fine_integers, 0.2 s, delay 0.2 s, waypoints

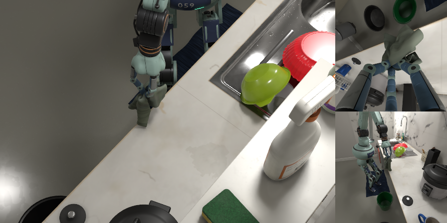R 480 -177 960, 31 -14 -94, 20 98 -8, 1, tips 0 -6 147, 6 7 146, -8 6 147. Camera 1277 -142 2401, -45 1 -89, 8 100 -2
47970,-17655,96036,2638,27923,-1637,84,0,-646,14716,630,687,14611,-764,563,14706

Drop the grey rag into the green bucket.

47135,-18487,96365,2729,27968,-1708,4555,0,2658,12185,-2854,-1681,11016,2871,-1660,10863
